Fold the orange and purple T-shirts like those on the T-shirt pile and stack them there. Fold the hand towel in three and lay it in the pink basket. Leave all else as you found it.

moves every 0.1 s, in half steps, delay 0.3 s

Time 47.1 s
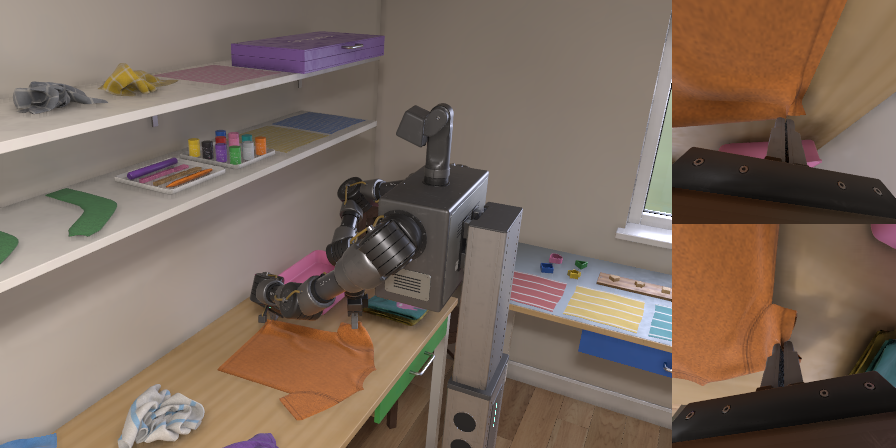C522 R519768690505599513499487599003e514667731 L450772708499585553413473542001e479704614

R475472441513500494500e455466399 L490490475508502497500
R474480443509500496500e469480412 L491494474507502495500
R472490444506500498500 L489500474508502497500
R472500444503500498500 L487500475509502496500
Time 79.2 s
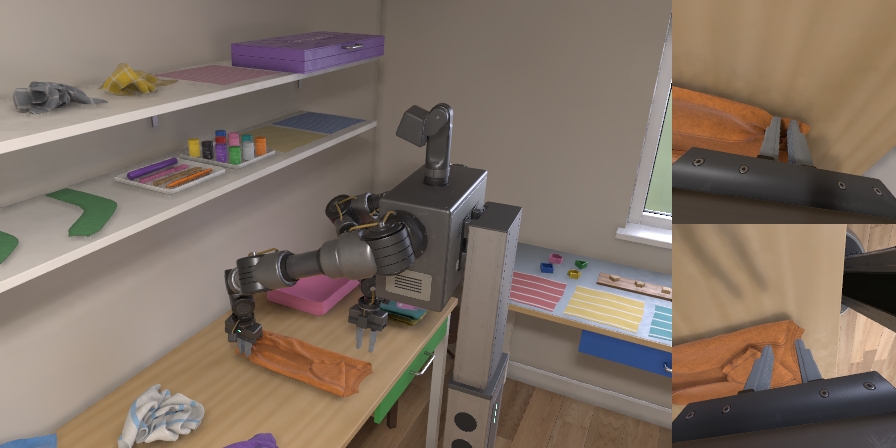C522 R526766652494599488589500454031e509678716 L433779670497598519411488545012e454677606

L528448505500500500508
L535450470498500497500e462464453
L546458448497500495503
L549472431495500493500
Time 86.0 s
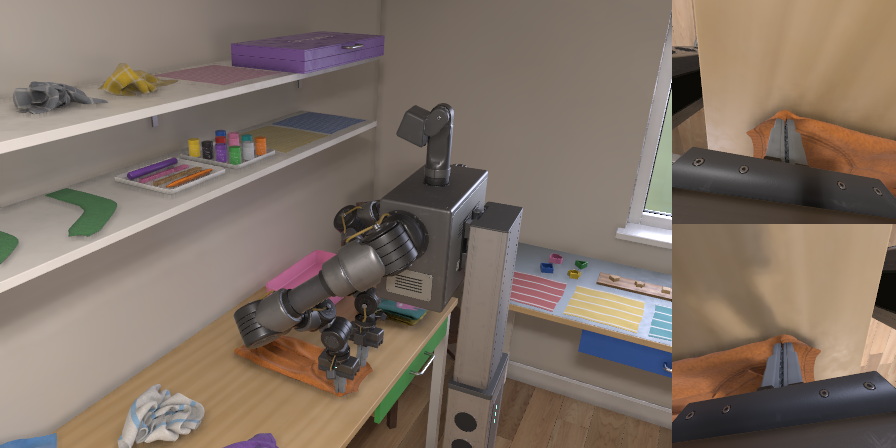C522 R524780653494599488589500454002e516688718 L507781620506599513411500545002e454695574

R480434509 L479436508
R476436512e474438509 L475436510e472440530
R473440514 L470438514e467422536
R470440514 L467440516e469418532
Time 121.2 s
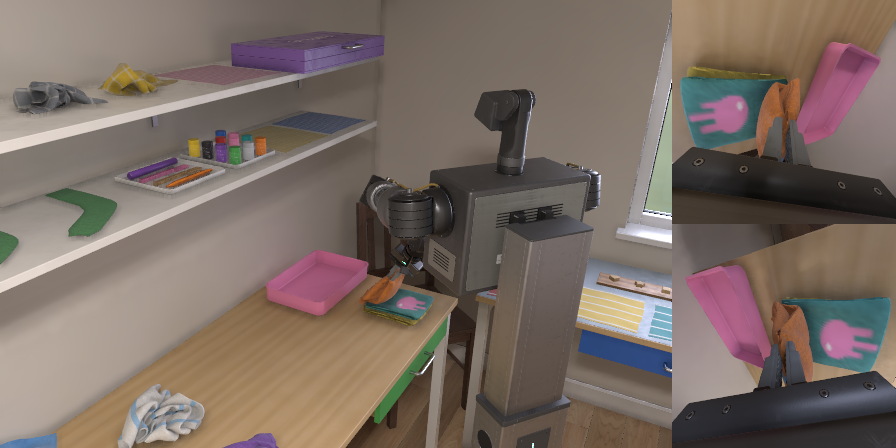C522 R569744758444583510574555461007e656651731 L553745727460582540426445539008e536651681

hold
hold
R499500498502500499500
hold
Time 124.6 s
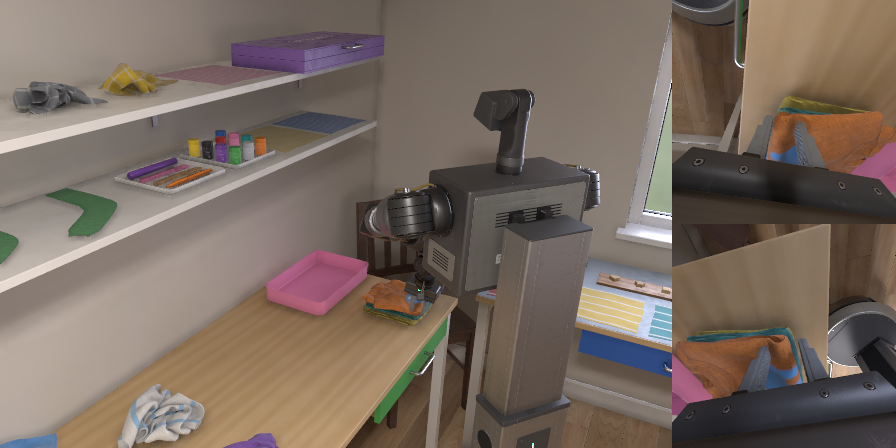C522 R594767746478597492587516454040e651656729 L577767714494597523412484546041e534667675

R494440502 L491440501e480458514
R478438511 L477438509500500500500e472454512
R469438515 L467438516501500502500
R464440518501500502500 L466438517
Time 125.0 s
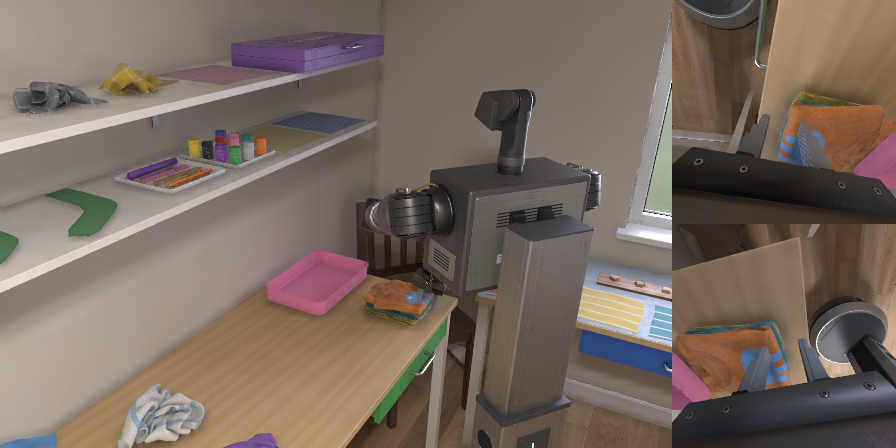C522 R598757743479597492587515454040e657648732 L581758712496597522412486546041e532661677

R464440518 L466438517501500502500
R464442518500500503500 L467438519501500502500
R462442519500500503500e476464500 L467440519501500504500
R467454516501500502500e477466499 L470452516e487450506
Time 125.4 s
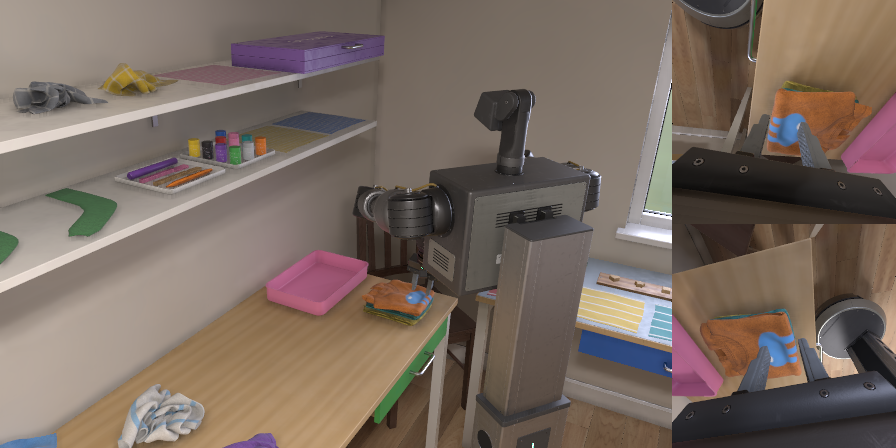C522 R591743747479597492587516454040e654640733 L574743715495597523413485546041e526652679

R476468512501500502500 L476466515e493446507
R487482506 L486482508
hold
L500500500
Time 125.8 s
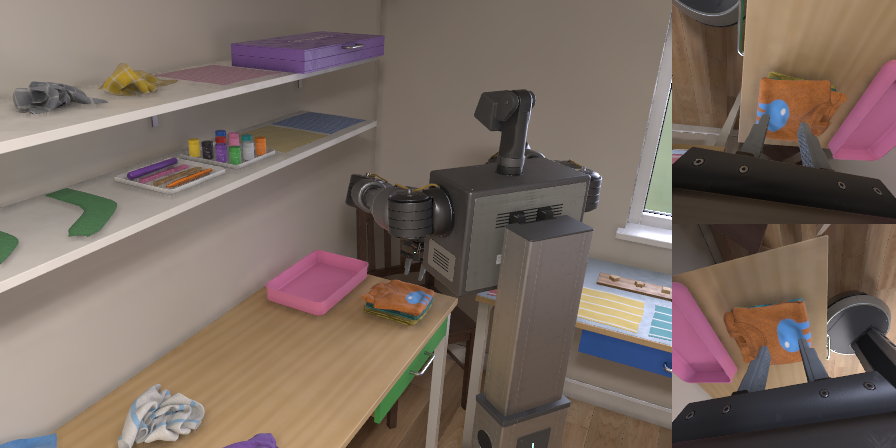C522 R585734750477597493587517454040e650634733 L568734718493597523413483546041e522642680

hold
hold
R499504498 L500504500
R499518498e500518500 L500518500e500518500
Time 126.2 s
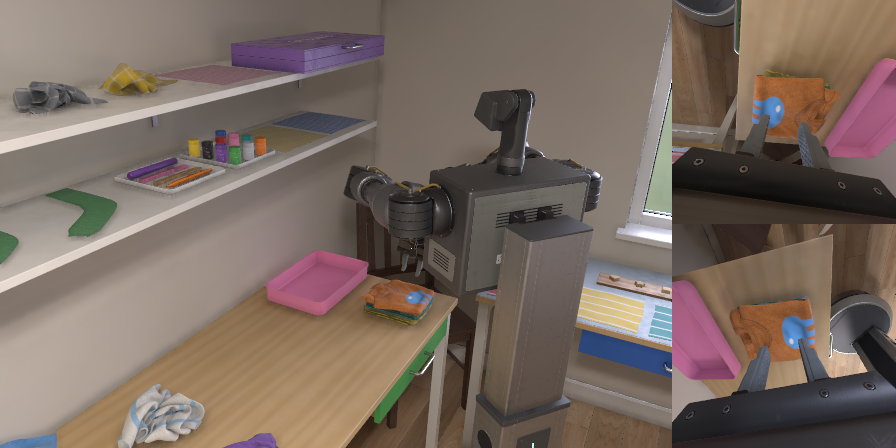C522 R584733751477597492587517454040e649633733 L567732719493597523413483546041e522640680

R500536500e500536500 L500536500e500536500
R500548500e500548500 L500548500e500548500
R500546503e500546500 L500546500e500546500
R500538500e500540500 L500538500e500540500
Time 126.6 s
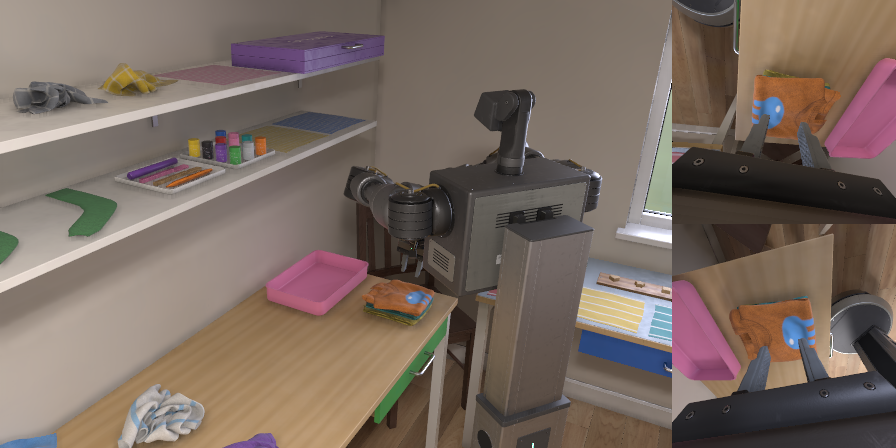C522 R584735750477597493587517454040e649637733 L567735719493597523413483546041e522644680

R502522499e500524500 L500522500e498524501
hold
L500500497
hold
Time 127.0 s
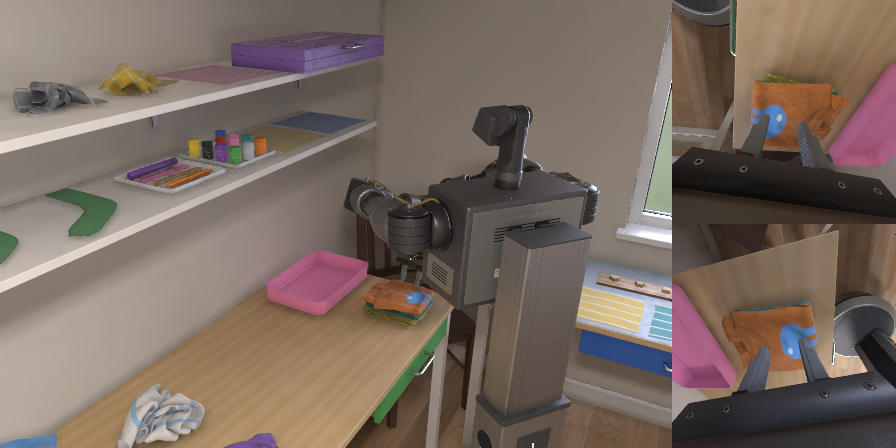C522 R584744751477597492587517454040e649645733 L567744719493597523413483546041e522652680

hold
hold
B502500500
R499500498 B510500500
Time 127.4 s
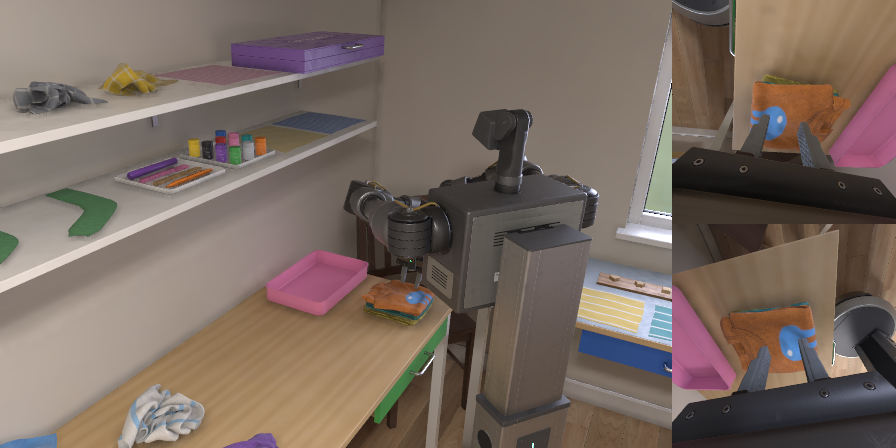C522 R584744750477597493587517454040e649645733 L567744719493597523413483546041e522652680

B525500500
L499504506500500500500 B538500499
R495508511 L495508511 B544500499
B542500500
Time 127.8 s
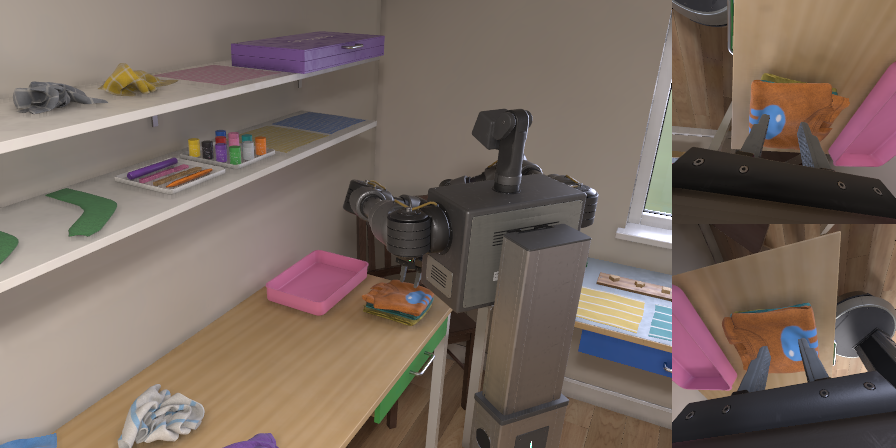C522 R582743754476597493587518454040e647645738 L566743722493597524413482546041e520652684

B532500500
B515500500
hold
hold
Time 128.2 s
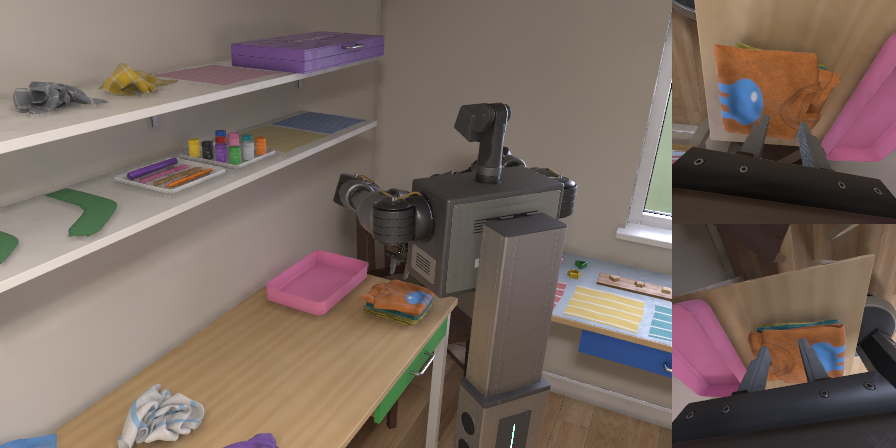C522 R575745772477597492587517454040e641645753 L558745741493597523413483546041e513652700

hold
hold
hold
hold
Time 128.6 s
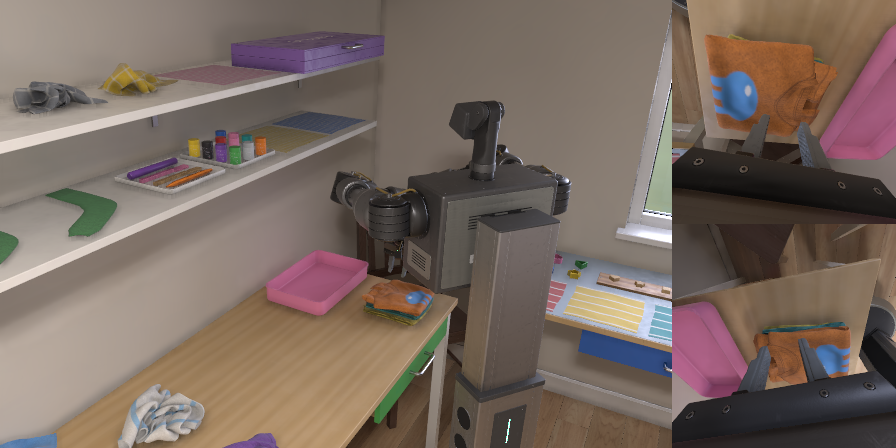C522 R576744770476597493587518454040e642644754 L559744739493597524413482546041e513652701

hold
hold
hold
hold
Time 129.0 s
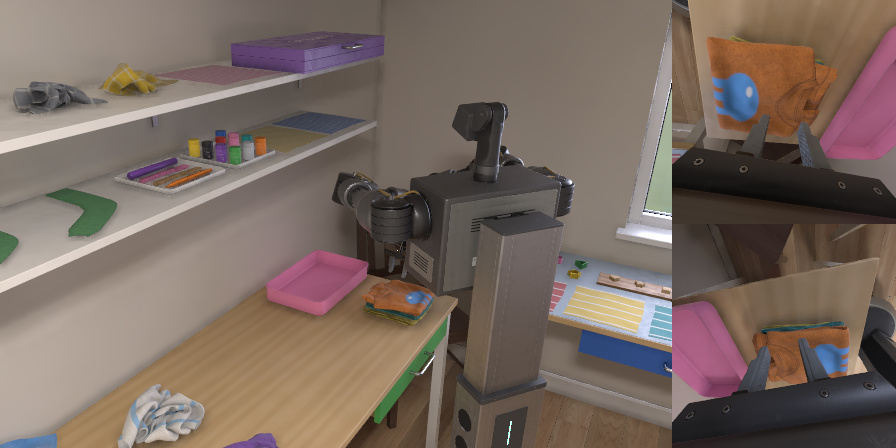C522 R575745772477597492587517454040e640645754 L558745741493597523413483546041e513652701

R485512493498500497496 L486512490498500497496
R466528487495500493488 L468526483495500493488
R447542474495500489500 L448538468495500489500
R437546466495500486495 L440542457495500486488
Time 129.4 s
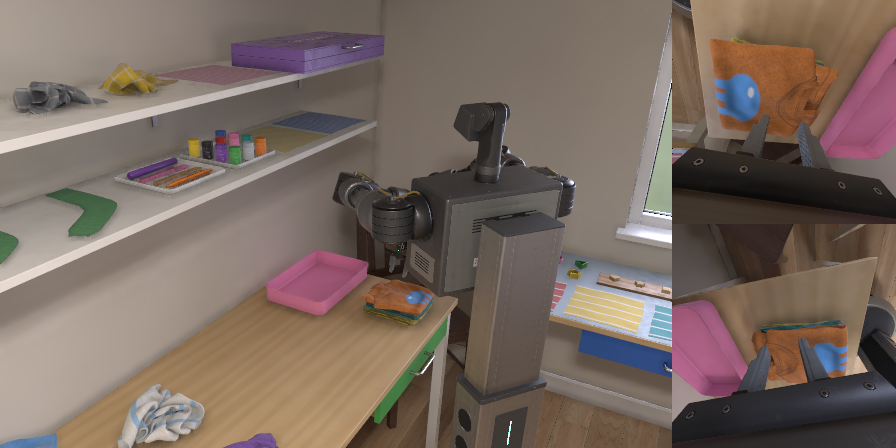C522 R575745770477597492587517454040e639646753 L558745739493597523413483546041e512653700

R443538465496500488500 L443540457494500487500
R456526472496500491500 L456530470496502491500
R481514487 L476516487
L493506497499500498500
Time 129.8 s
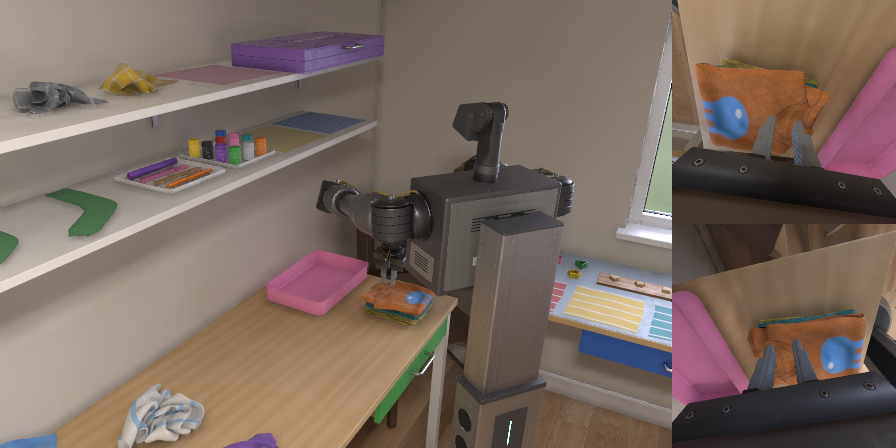C522 R563753765485598488588508453024e622653748 L547753732501598519412492546025e497659694

L503500500
R500498500
hold
R497506500 L499506498
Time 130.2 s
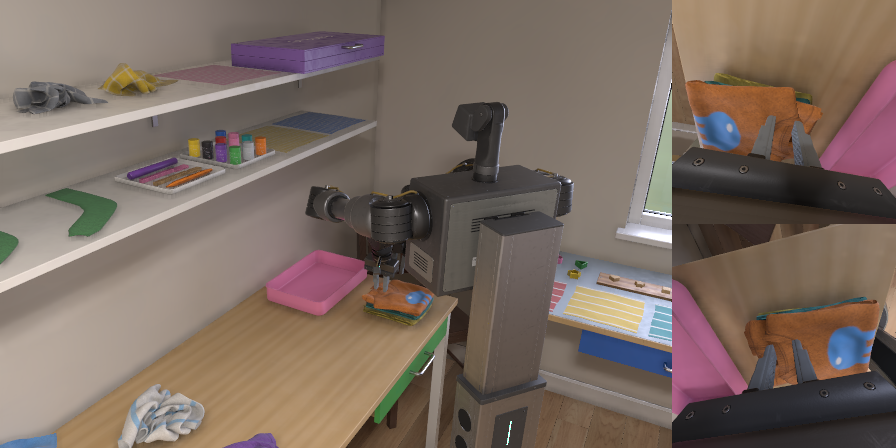C522 R561755763487598487588505453024e617655745 L544755730504598518412495547025e493660691

R501516502500500497500 L501516502499500498500
R503530500 L504530502e507516500
R504542499498500497500 L504542502498500497500e509524499
R503548498498500497500 L506550501498500497500e509530496
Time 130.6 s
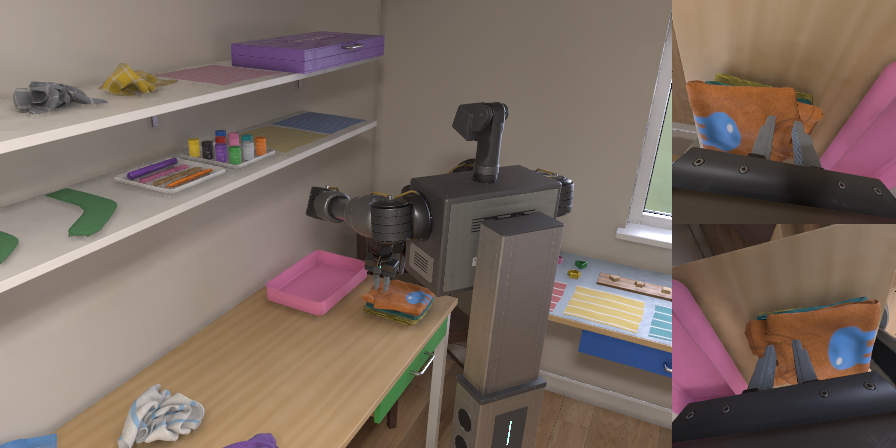C522 R561756763488598487588505453024e616656745 L544756730504598518412495547025e493661691

R499550498499500496500 L506550501498500494500
R499544498499500496500 L504542499
R499536498498500497500 L502534499498500497500
R500522500499500498500 L501522502
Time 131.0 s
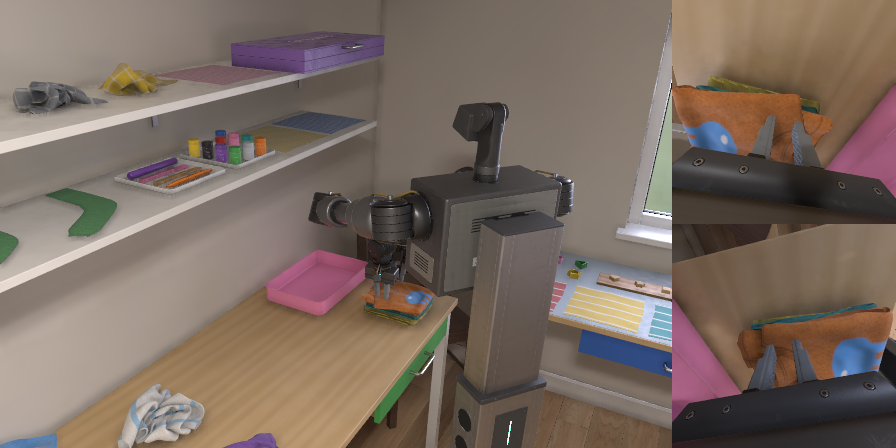C522 R561766763490599486588502453024e611663740 L545766731507598516412498547025e495667691

hold
R500506500
L500506500
hold
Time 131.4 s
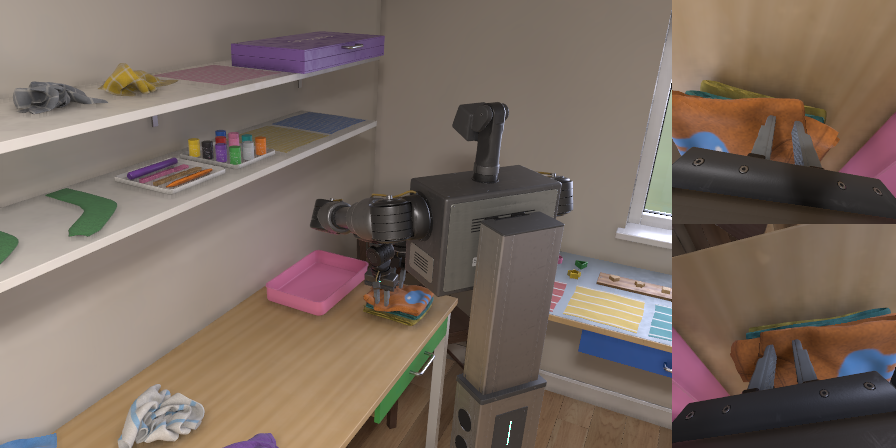C522 R561770763492599485588500453024e607668736 L545770730508599515412500547024e496670690

hold
L500504500
R500504500
L500502500
hold
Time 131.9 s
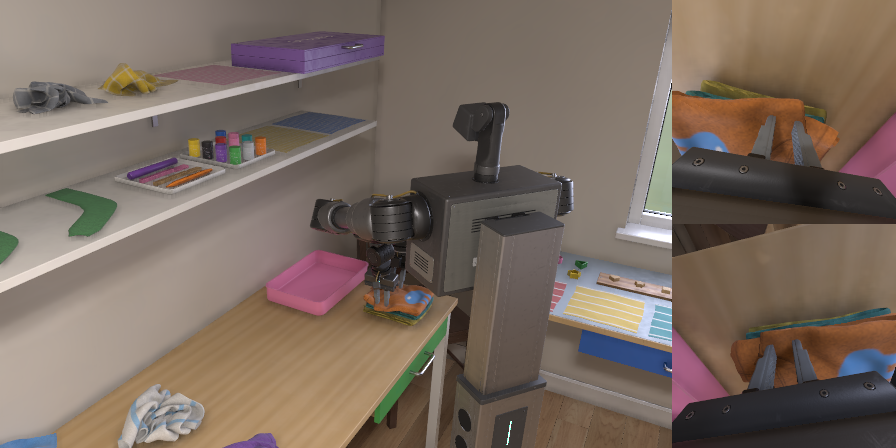C522 R561770763492599485588500453024e606668736 L545770730508598515412500547024e496670690

hold
R500502500
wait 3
R500504500500500500496 L499502498500500500496
hold
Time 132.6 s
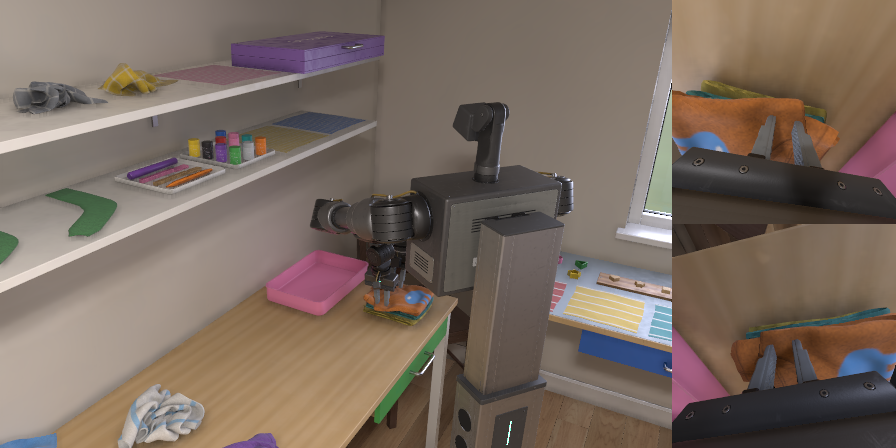C522 R561770763492599485588500453024e607668736 L545770730508599515412500547024e496670690

L500502500500500500496
hold
hold
L498504501
R500502500
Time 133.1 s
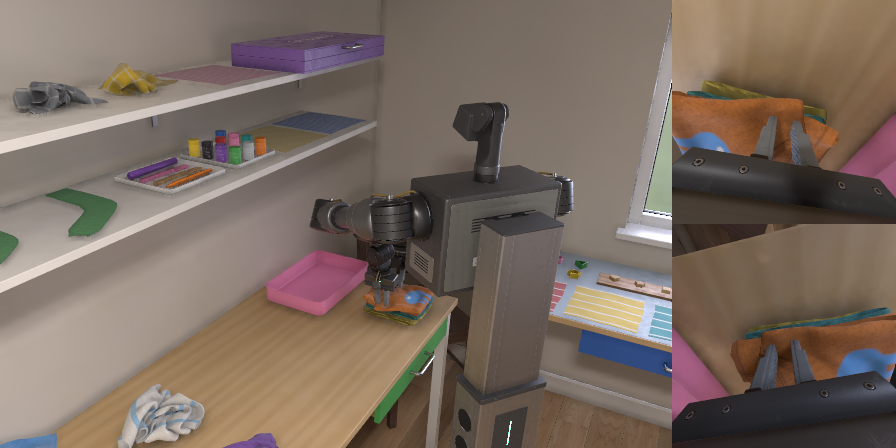C522 R561770763492599485588500453020e606668736 L545770730508598515412500547021e496670690

hold
R501504502
L497502500
R500504500
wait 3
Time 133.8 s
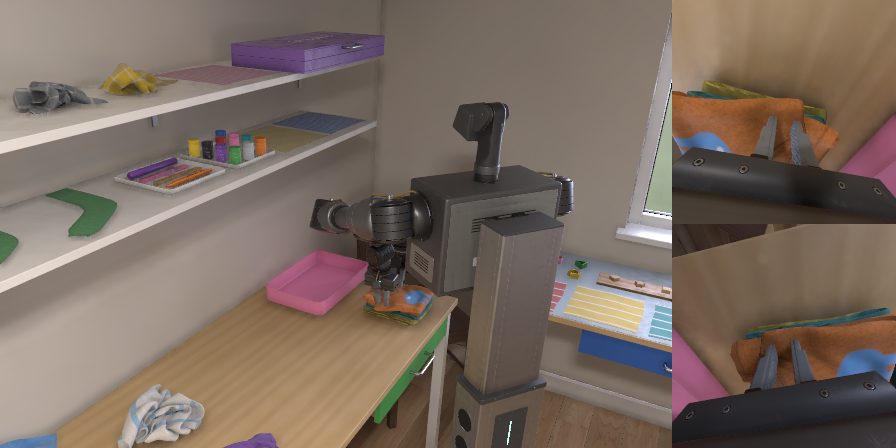C522 R561770763492599485588500453020e606668736 L545770730508598515412500547021e496670690

hold
hold
R500502500
hold
hold
R500504500
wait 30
R500504500500500500494 L498504501500500500494
hold
L498502501
hold
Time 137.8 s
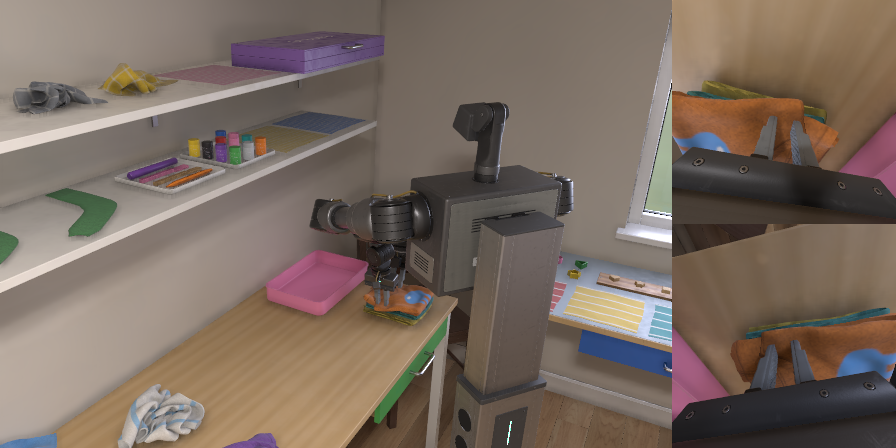C522 R561770763492599485588500453020e606668736 L545770730508598515412500547021e496671690

R500504500500500500495 L498502501501500502495
hold
R500502500500500500497 L498504501500500500497
hold
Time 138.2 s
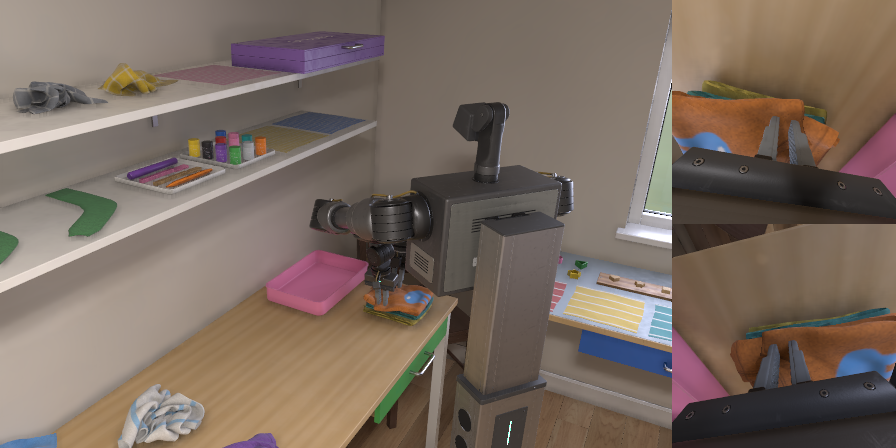C522 R561770763492599485588500453009e606668736 L545770730509598515412500547010e496671690

R500504500500500500495 L498502501500500500495
hold
hold
hold
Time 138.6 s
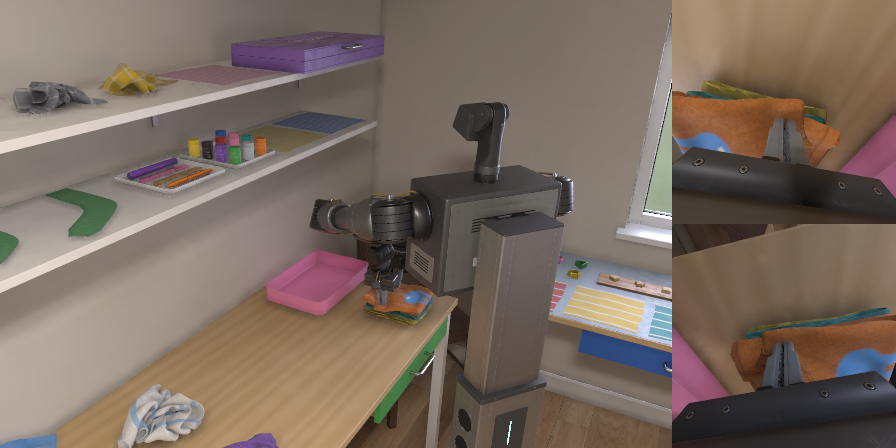C522 R561770763492599485588500453000e606668736 L545770730509598515412500547000e496671690

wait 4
R501496502500500500514 L496498501500500500514
R498490504500500500521 L494492502500500500521
R496488505499500498500 L491490504
R495492506498500497531 L492490503499500498522
R495498506497500495500 L491494501497500495500
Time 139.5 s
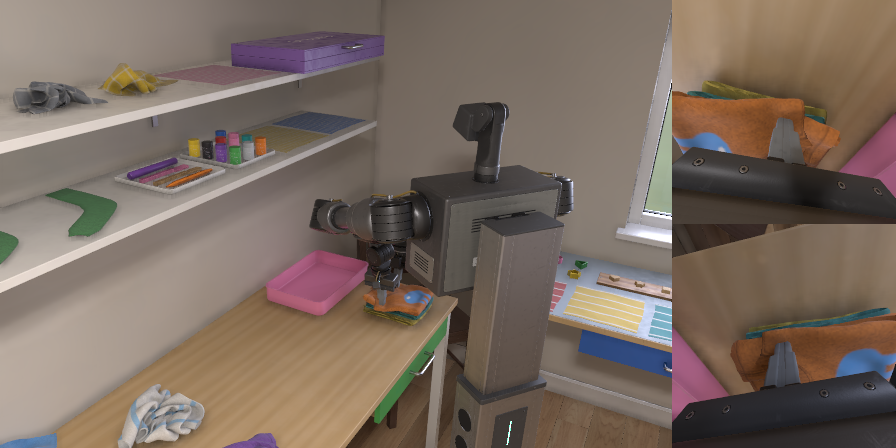C522 R561769763492599485588500453000e607667736 L545770730509598515412500547005e495670689

R492502503497500495500 L491500501497500495500
R494508502499500496500 L492508503497500495500
R497512502500500497500 L497514502
L500510503
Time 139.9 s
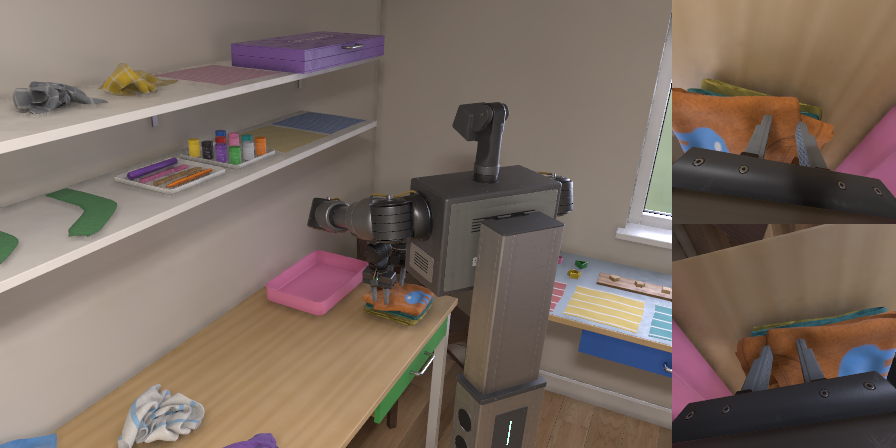C522 R560768764495598483588497453034e600670731 L543768731511598514412503547034e493669689

hold
R500500500500500500500
hold
hold
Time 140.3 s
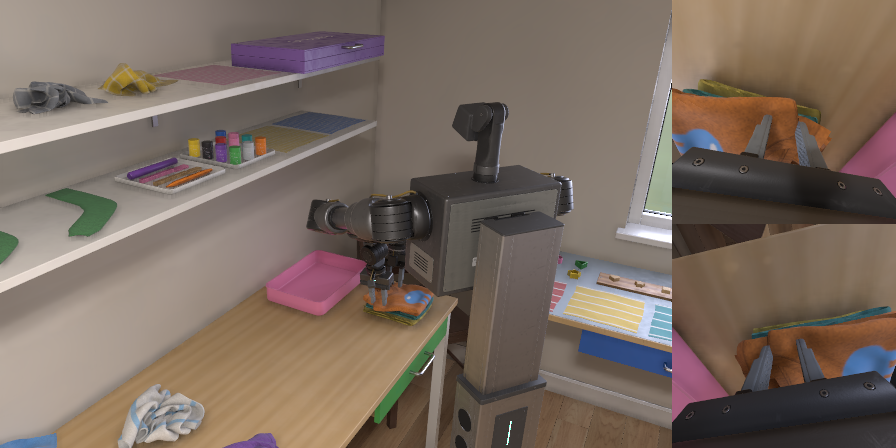C522 R559770765496598483588495453034e598673728 L542770731512598513412505547034e493670688

hold
R500502500
R500504500 L500504500
R499506498
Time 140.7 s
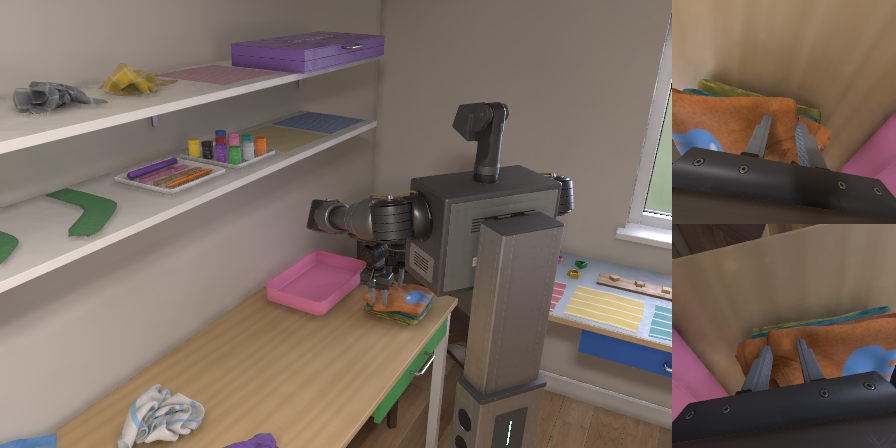C522 R559770764496598483588495453034e598673728 L542770731512598513412505547034e493670688

R499506498 L500504500
L501504502
R499506498 L501506502
R500506497500500500494 L501506502500500500494
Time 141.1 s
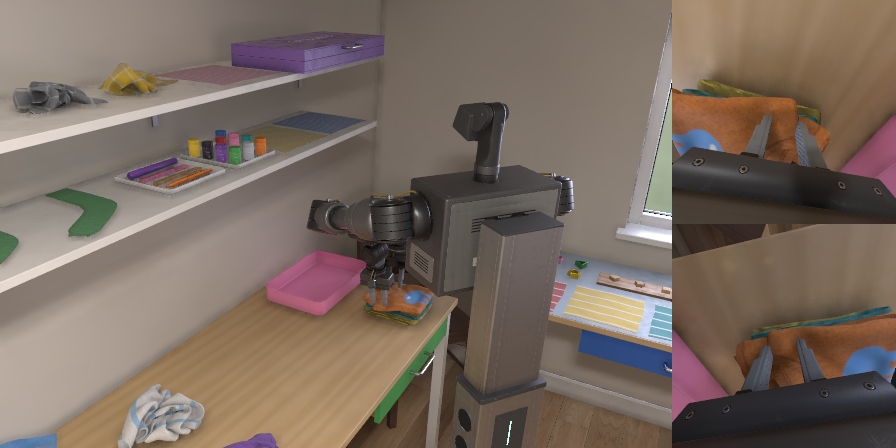C522 R559770764496598483588495453034e598674727 L542770731512598513412505547034e493671688

R500508497
R502508499500500500490 L503506500500500500490
L502506499
R502508499498500501491 L502506499500500500492
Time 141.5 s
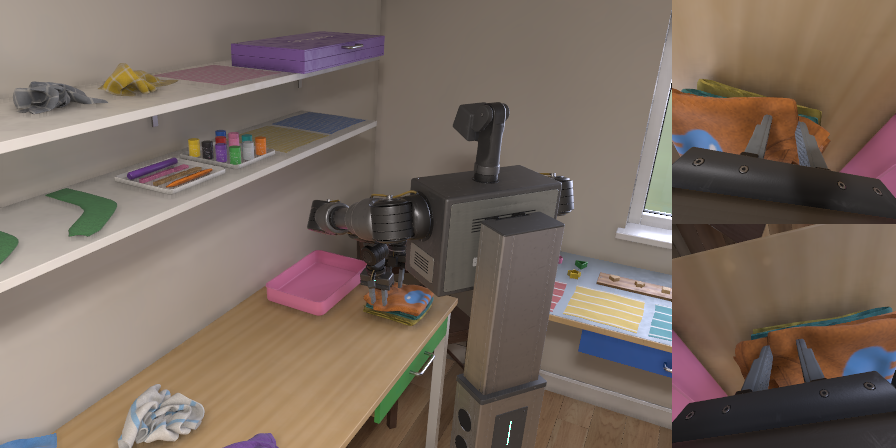C522 R559770764497599483588495453028e598674727 L543770731512598513412505547028e494671688

R503508498 L502506499
R503508498500500500494 L503508500500498500494
R503508498
R502508496500500500496 L502506499500500500496
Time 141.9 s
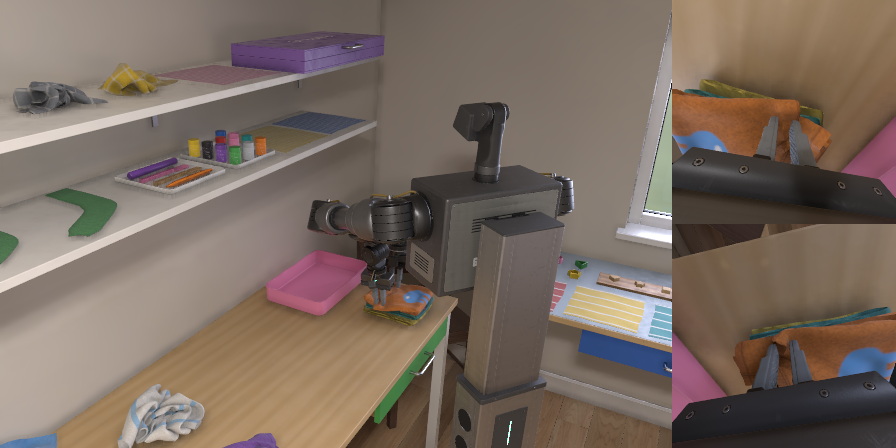C522 R560770764496598483588495453016e598674728 L543770731513598513412505547017e494671688

R503508498 L502506499
L503508500500500500495
R505508497 L504508499
R505506497
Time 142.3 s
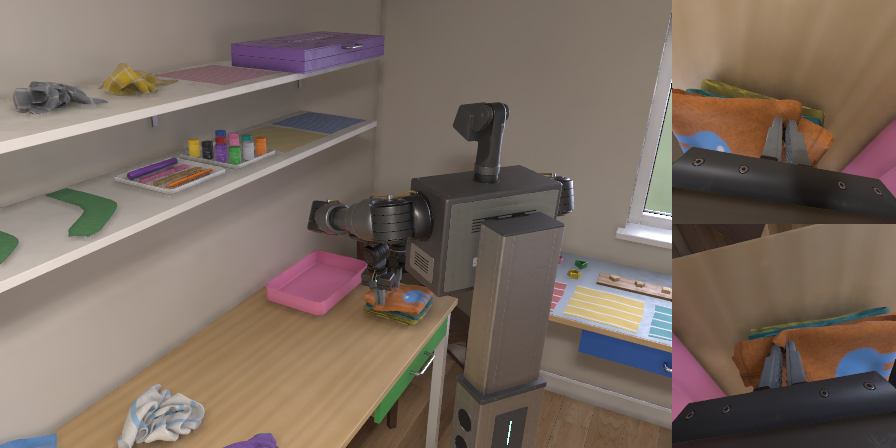C522 R560770764496599483588495453007e599673729 L544770731513598513412505547007e494671688

L503506498
hold
R503508498 L502508499
hold
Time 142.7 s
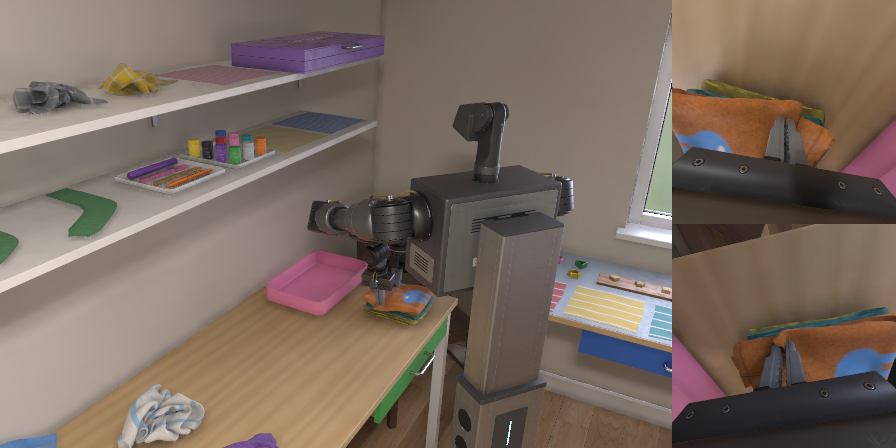C522 R560770764496599483588496453007e600672730 L544770731513598513412505547003e494671688

hold
R504504499498500501500 L501500502500500503500
R504496499501500504500 L501492502502500506500
R502482499503500508500 L500482503503500508500
R497470500504500509500 L499472506504500509500
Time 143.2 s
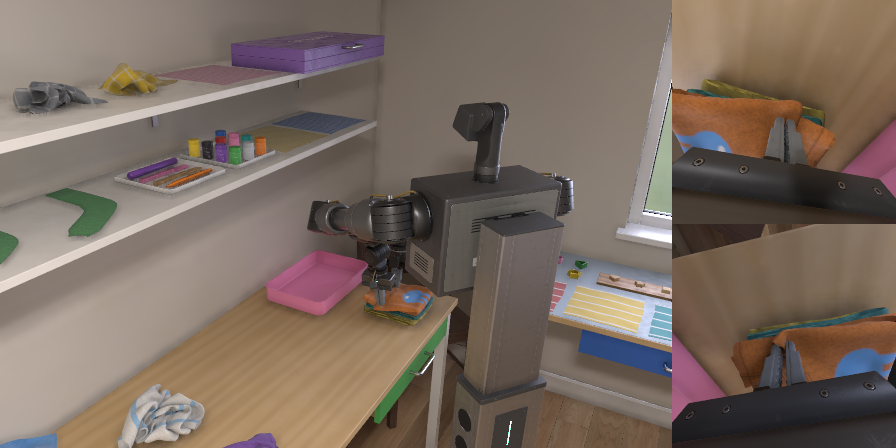C522 R560770764496598483588496453007e600672730 L544770731512598513412505547003e494671688

R494464502504500509495 L496468505504500509500
R490468503506500508500 L493470505507500510500
R485474506505500511500 L486476508506500513500
R480480509506500513500 L481480511506500513500
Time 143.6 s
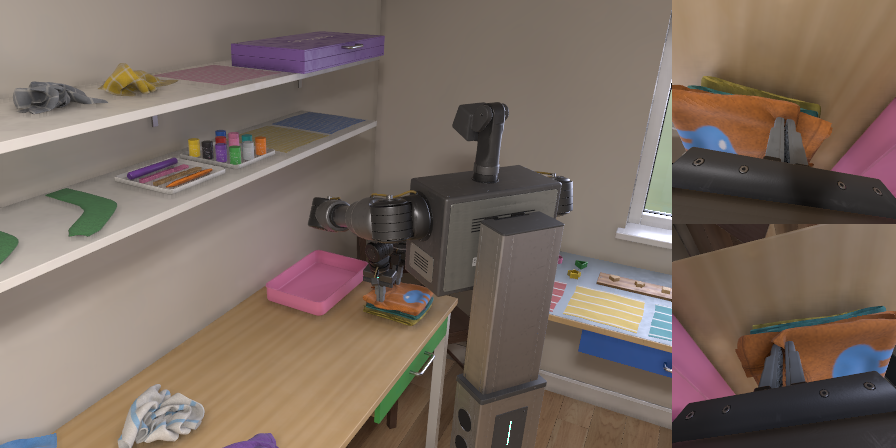C522 R560765764490598486588502453006e609665739 L544765732506598516412498547003e495668690

R478486511506500513500 L482486513505500511500
R480490509505500511500 L484492512504500509500
R488496504 L490496507502500506500
L494498502502500503500
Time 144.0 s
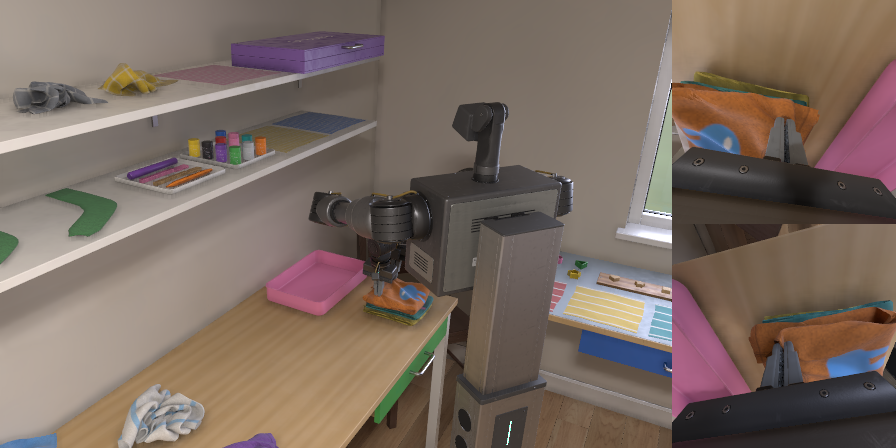C522 R556761765482598490588511453003e615661743 L541761734499598521412489546003e495664691

hold
R500500500 L500500500
hold
hold
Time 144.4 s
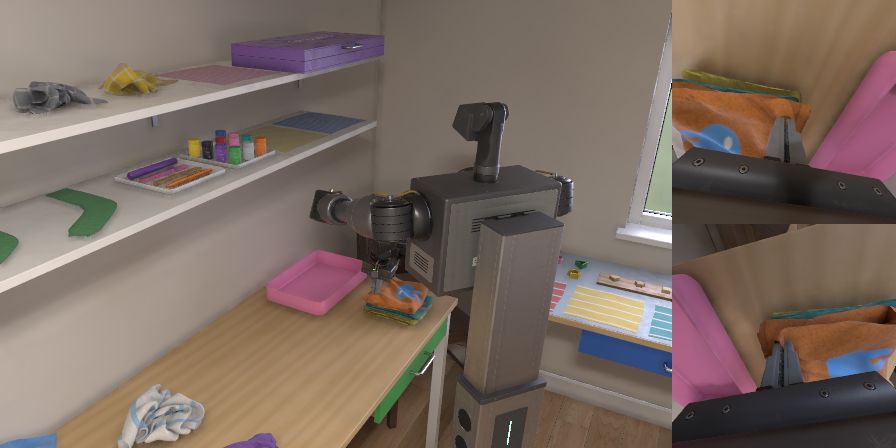C522 R555760766480598491587514454003e615661743 L539760734496597522413486546003e496664692

R497506502 L497506500
R490514507 L490514503
R487528509499500498500 L483526504499500498500
R486536512499500496521 L479536505497500495521
R488538511498500494500 L482534506
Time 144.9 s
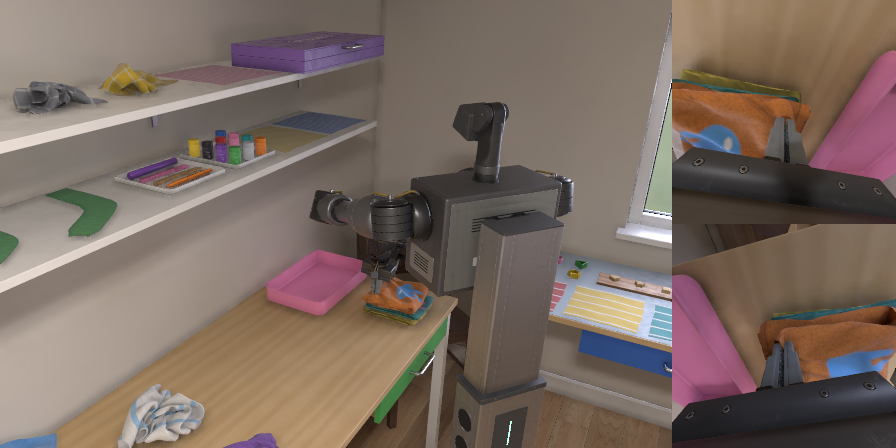C522 R554762766480598491587514454003e613663742 L538762735496597522413486546003e495665692

R486526508499500496522 L485524506499500496527e497508495
R486502505501500502500 L489502508502500499500
R490480507503500505500e502490506 L489484505502500503500
R501468504 L498468501502500506500
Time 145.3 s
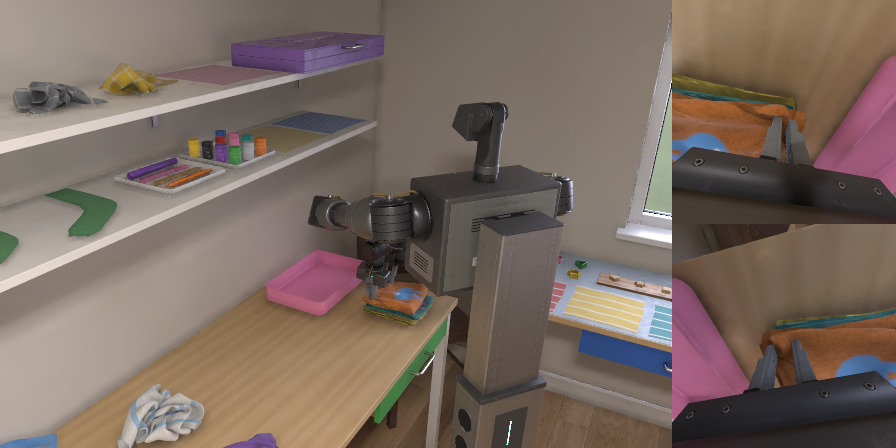C522 R551769768483598489588510453030e600672730 L535768736499598520412489547023e494668690

R509462496502500503500 L508458497
R517456490 L517456490501500502500
R524454488 L524458485
R530458484 L532462482
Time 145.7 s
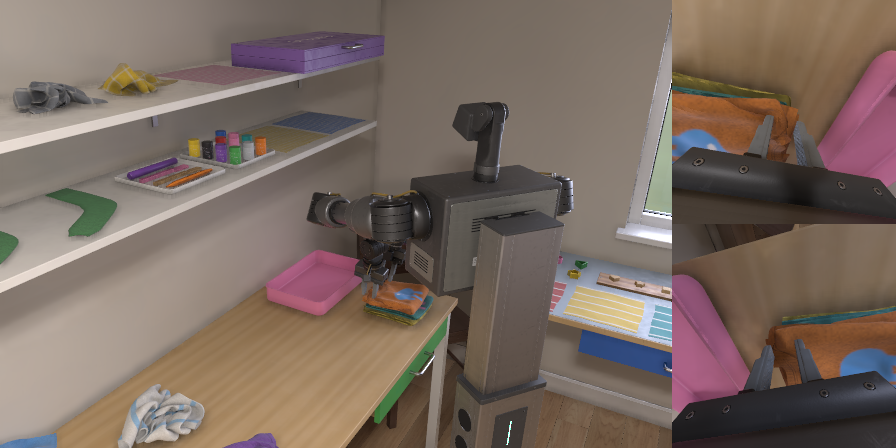C522 R551763769481598491587513453030e605667736 L534763736496598521413487547030e494664691

R533458484 L532462482
R534460483 L532462482
R534462483 L530460484
R533462481 L532458482e518470514
